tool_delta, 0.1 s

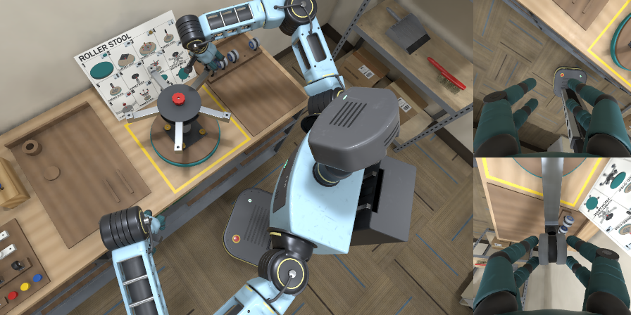R -30 759 653, 20 90 39, -85 -3 52, 40, tips 18 -28 131, 19 29 131, -19 29 131, -19 -28 131. L -161 736 50, 0 100 0, 29 0 96, 45, tips 18 30 131, 19 -31 131, -19 -31 131, -19 31 131. Base. Camera 1861, 8 93 35, 100 -9 0

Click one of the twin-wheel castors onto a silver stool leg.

R500500500500500500506t500496500i500502500m500503500r500496500 L500500500500500500499t500500500i500500500m500500500r500500500 B500500500
